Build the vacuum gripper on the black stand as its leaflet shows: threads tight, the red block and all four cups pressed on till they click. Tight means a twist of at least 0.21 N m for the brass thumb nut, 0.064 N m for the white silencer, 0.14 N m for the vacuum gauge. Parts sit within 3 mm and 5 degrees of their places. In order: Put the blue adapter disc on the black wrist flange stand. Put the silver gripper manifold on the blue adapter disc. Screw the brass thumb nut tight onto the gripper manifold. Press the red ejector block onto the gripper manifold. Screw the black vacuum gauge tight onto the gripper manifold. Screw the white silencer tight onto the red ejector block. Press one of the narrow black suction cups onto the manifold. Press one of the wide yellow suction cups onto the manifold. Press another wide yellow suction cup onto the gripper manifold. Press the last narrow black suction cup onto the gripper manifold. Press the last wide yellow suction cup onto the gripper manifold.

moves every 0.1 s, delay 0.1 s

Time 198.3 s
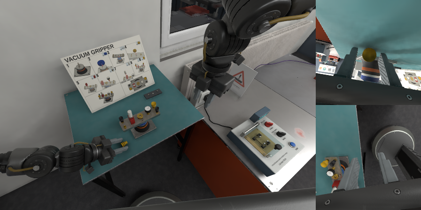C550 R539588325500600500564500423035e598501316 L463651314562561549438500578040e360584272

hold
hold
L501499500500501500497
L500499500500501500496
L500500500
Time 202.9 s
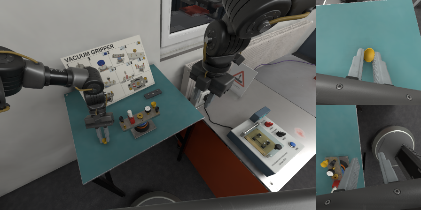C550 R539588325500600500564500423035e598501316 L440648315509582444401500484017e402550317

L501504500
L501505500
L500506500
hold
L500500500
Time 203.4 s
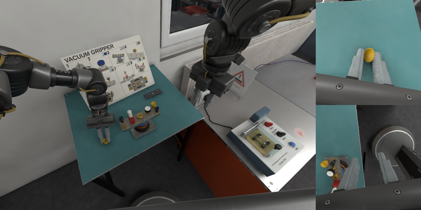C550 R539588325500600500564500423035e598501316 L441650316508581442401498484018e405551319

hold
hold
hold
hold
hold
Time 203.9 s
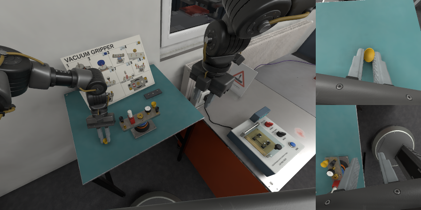C550 R539588325500600500564500423035e598501316 L441649316508581442401498484017e405551318

L500500500500500500522
hold
hold
hold
hold
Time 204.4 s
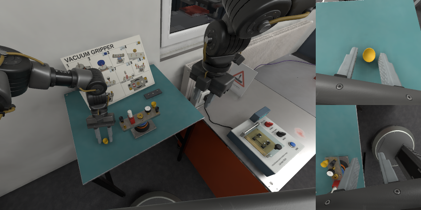C550 R539588325500600500564500423035e598501316 L441650316508581442401498484039e405551318

hold
L500495502
L499487508
L499478509502500500500
L499474505504500501500
L498476500510500502500
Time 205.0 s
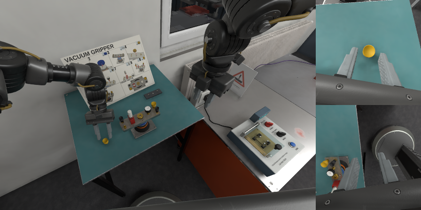C551 R539588325500600500564500423035e598501316 L441644318508582444401498484039e405548318

L499483498519500503500
L499488497526500503500
L500489497528500503500
L500489496527500503500
L502488495526500503500e489483491
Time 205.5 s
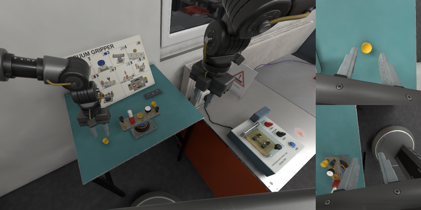C550 R539588325500600500564500423035e598501316 L440635317502598482401499484039e390536310

L501491496520500502500
L501495498510500501500
hold
hold
L499500500500500500500
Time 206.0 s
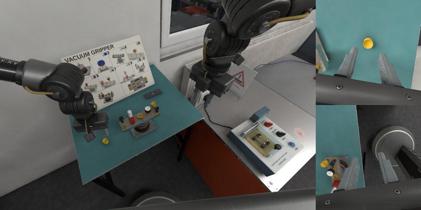C550 R539588325500600500564500423035e598501316 L441633316500600500401500484039e389533309

hold
hold
L501509500
L501518501
L501524500
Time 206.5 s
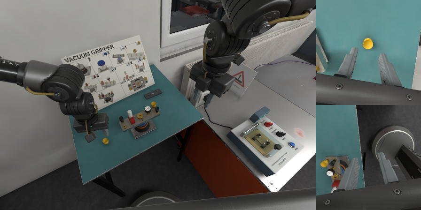C550 R539588325500600500564500423035e598502316 L441637316500600500401500484039e389536310

L501524500
L501524500
L500524500
L500520500
L500516500
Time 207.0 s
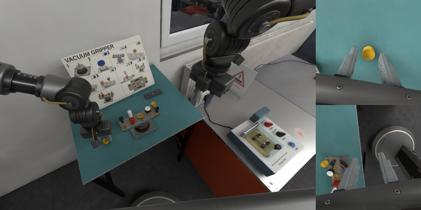C550 R539588325500600500564500423035e598501316 L441648316500600500401500484039e390544311

hold
L500503500
hold
hold
L500500499500500500497
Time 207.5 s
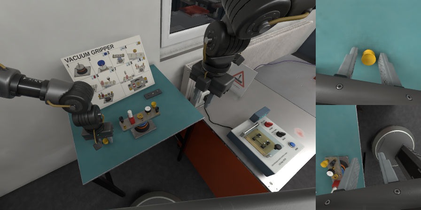C550 R539588325500600500564500423035e598501316 L441651316500600500401500484039e390547312

hold
L500500500500500500497
hold
L500500500500500500497
hold
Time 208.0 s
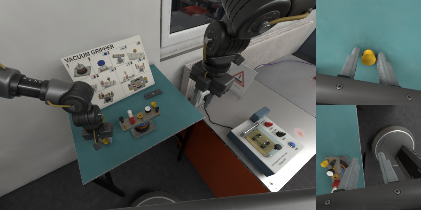C550 R539588325500600500564500423035e598501316 L441651316500600500401500484030e390547311

L500500500500500500497
hold
L500499500500500500497
hold
L500500500500500500497
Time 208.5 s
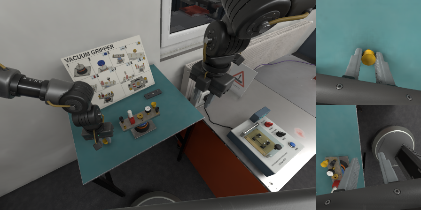C550 R539588325500600500564500423035e598501316 L441651316500600500401500484024e390547311

hold
L500500500500500500497
hold
L500494500
L501483500500500500497e502483500
L506469502500501500500
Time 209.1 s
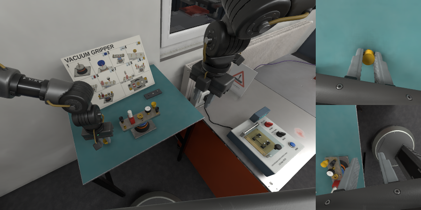C550 R539588325500600500564500423035e598501316 L441650316500600500401500484020e390547311

L513459504500504500500
L520455507500507500500
L525456508500509501500
L529457511500511501500
L532459512499511500500
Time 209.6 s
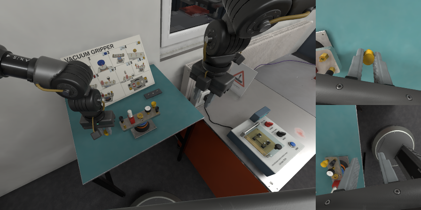C550 R539588325500600500564500423035e598501316 L450628319500600501400500494019e398527313

L534469512499511500500e530474505
L535483512500510500500e534485508
L528500510500508500500e529498509
L515512506500505500500
L504515502
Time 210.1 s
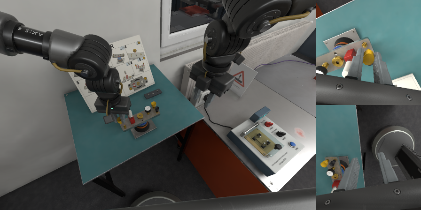C550 R539588325500600500564500423035e598501316 L464618325500600500400500510019e410521316

L500510500
L499505500
L500501500
L501500500500500500496
L501500500500501500508
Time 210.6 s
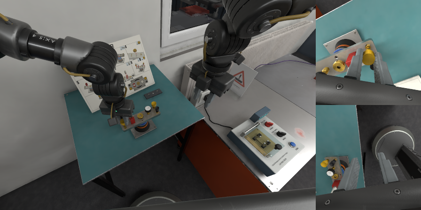C550 R539588325500600500564500423035e598501316 L465623325500600500401500512021e412524317

hold
L499500500
L499499500500499500508
hold
L500500500500500500500
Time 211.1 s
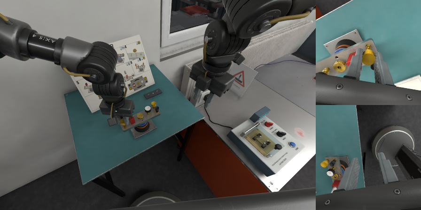C550 R539588325500600500564500423035e598501316 L465623325500600500401500512022e412524317

hold
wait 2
L500502499
L500504499
L501506499
L500506500
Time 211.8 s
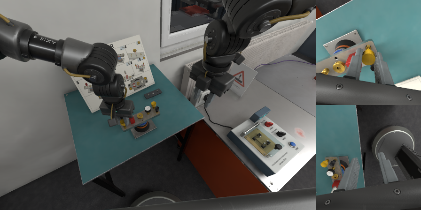C550 R539588325500600500564500423035e598501316 L465624325500600500401500512022e412525317

L500507500
L500506500
L500506500
L500506500
L500505500
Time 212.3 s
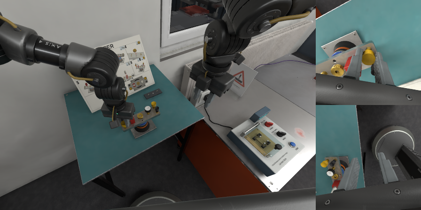C550 R539588325500600500564500423035e598501316 L465627325500600500401500512022e413528318

L500500500
hold
hold
hold
hold
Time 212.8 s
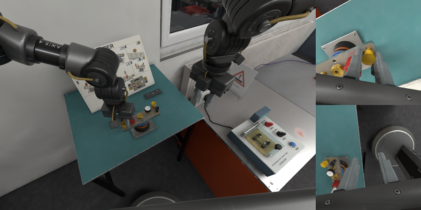C550 R539588325500600500564500423035e598501316 L465627325500600500401500512022e413527318

hold
L500500500500500500490
hold
L500502499
L500505499
L500507499
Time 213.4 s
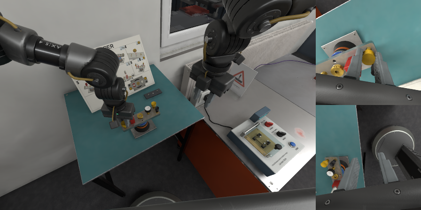C550 R539588325500600500564500423035e598501316 L465627325500600501401500512021e413528318

L500508500
L500509500
L500509500
L500507500
L500504500
L500501500
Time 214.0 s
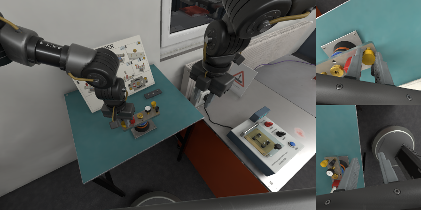C550 R539588325500600500564500423035e598501316 L465627326500600501401500512021e412528319

L500498500
hold
hold
L500500500500500500500
hold
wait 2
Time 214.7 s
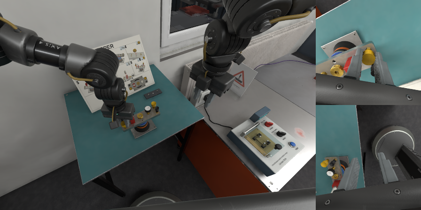C550 R539588325500600500564500423035e598501316 L465627325500600500401500512021e412528318

L500500500500500500514
hold
hold
hold
L500499499
L499488498
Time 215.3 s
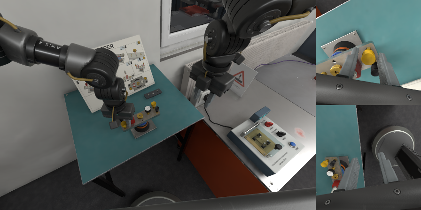C550 R539588325500600500564500423035e598501316 L465627325500600500401500512035e412528318

L498475495
L494465484
L489464470
L483467460
L481473456e481474482
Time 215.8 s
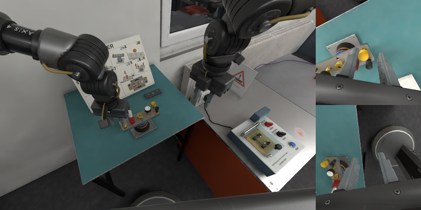C550 R539588325500600500564500423035e598501316 L461612315500600501401500512035e406516312

L483480461e485478484
L487486469
L493492481
L497497492
hold
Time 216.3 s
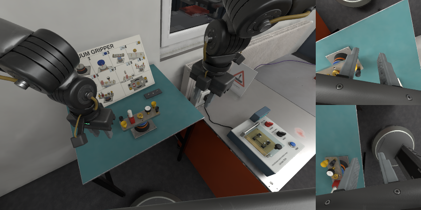C550 R539588325500600500564500423035e598501316 L456605302500600501401500512035e401509307

hold
hold
hold
hold
hold
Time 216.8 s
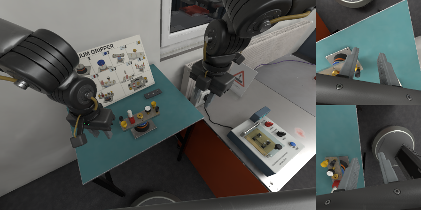C550 R539588325500600500564500423035e598501316 L456605302500600500401500512035e401509307

hold
hold
hold
hold
hold
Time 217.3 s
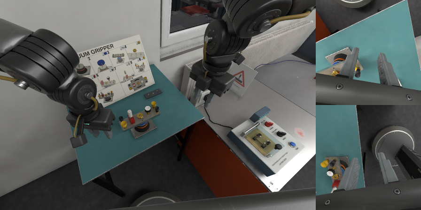C550 R539588325500600500564500423035e598501316 L456605302500600500401500512035e401509307

done
